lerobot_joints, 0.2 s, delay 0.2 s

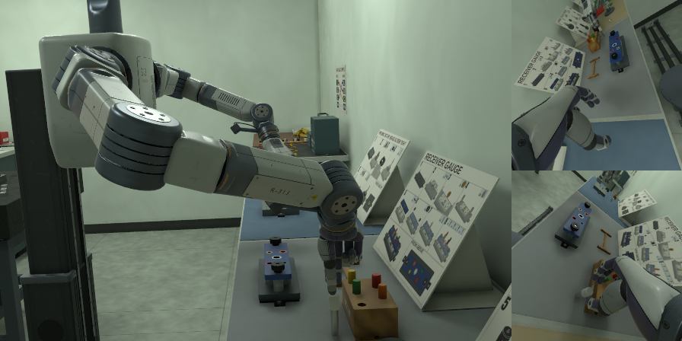R joints 57 61 -79 91 110 -52 -66, 499 -269 104, 0 1 -100, 17 98 1, 34, tips 15 22 124, 23 71 125, 6 71 125, -10 40 66, -21 39 59. L joints 77 89 -101 107 119 -46 -67, 410 386 163, 0 0 -100, -43 90 0, 68, tips 15 -5 124, 23 -88 125, 6 -88 125, -10 -40 65, -22 -39 59. Torso joints 840. Base. Camera 394 -1227 475, -3 99 -16, 100 2 -5
{"right_j1.pos": 57.4, "right_j2.pos": 61.5, "right_j3.pos": -78.6, "right_j4.pos": 91.3, "right_j5.pos": 109.5, "right_j6.pos": -52.5, "right_j7.pos": -66.2, "right_grip.pos": 35, "right_thumb_x.pos": 14.7, "right_thumb_y.pos": 22.4, "right_thumb_z.pos": 124.4, "right_index_x.pos": 23.3, "right_index_y.pos": 71.1, "right_index_z.pos": 125.0, "right_middle_x.pos": 6.4, "right_middle_y.pos": 71.5, "right_middle_z.pos": 125.3, "right_ring_x.pos": -9.8, "right_ring_y.pos": 39.8, "right_ring_z.pos": 66.3, "right_little_x.pos": -21.5, "right_little_y.pos": 39.1, "right_little_z.pos": 59.5, "left_j1.pos": 77.4, "left_j2.pos": 89.3, "left_j3.pos": -100.8, "left_j4.pos": 106.8, "left_j5.pos": 119.2, "left_j6.pos": -46.1, "left_j7.pos": -66.5, "left_grip.pos": 71, "left_thumb_x.pos": 15.1, "left_thumb_y.pos": -5.1, "left_thumb_z.pos": 124.2, "left_index_x.pos": 23.4, "left_index_y.pos": -88.2, "left_index_z.pos": 125.5, "left_middle_x.pos": 6.2, "left_middle_y.pos": -88.3, "left_middle_z.pos": 125.1, "left_ring_x.pos": -9.8, "left_ring_y.pos": -39.8, "left_ring_z.pos": 65.5, "left_little_x.pos": -21.5, "left_little_y.pos": -39.2, "left_little_z.pos": 59.5, "t1.pos": 839.9, "forward.pos": 0.0, "left.pos": 0.0, "turn_left.pos": 0.0}

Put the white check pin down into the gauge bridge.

{"right_j1.pos": 57.5, "right_j2.pos": 61.1, "right_j3.pos": -79.3, "right_j4.pos": 90.3, "right_j5.pos": 109.8, "right_j6.pos": -51.9, "right_j7.pos": -67.2, "right_grip.pos": 35, "right_thumb_x.pos": 14.7, "right_thumb_y.pos": 22.3, "right_thumb_z.pos": 124.4, "right_index_x.pos": 23.3, "right_index_y.pos": 71.1, "right_index_z.pos": 124.9, "right_middle_x.pos": 6.3, "right_middle_y.pos": 71.5, "right_middle_z.pos": 125.2, "right_ring_x.pos": -9.9, "right_ring_y.pos": 39.8, "right_ring_z.pos": 66.3, "right_little_x.pos": -21.4, "right_little_y.pos": 39.2, "right_little_z.pos": 59.6, "left_j1.pos": 77.4, "left_j2.pos": 89.2, "left_j3.pos": -100.8, "left_j4.pos": 106.8, "left_j5.pos": 119.2, "left_j6.pos": -46.1, "left_j7.pos": -66.5, "left_grip.pos": 71, "left_thumb_x.pos": 15.0, "left_thumb_y.pos": -5.4, "left_thumb_z.pos": 124.3, "left_index_x.pos": 23.3, "left_index_y.pos": -88.1, "left_index_z.pos": 125.5, "left_middle_x.pos": 6.5, "left_middle_y.pos": -88.8, "left_middle_z.pos": 125.0, "left_ring_x.pos": -9.9, "left_ring_y.pos": -39.6, "left_ring_z.pos": 65.3, "left_little_x.pos": -21.0, "left_little_y.pos": -39.3, "left_little_z.pos": 58.8, "t1.pos": 840.1, "forward.pos": 0.0, "left.pos": 0.0, "turn_left.pos": 0.0}
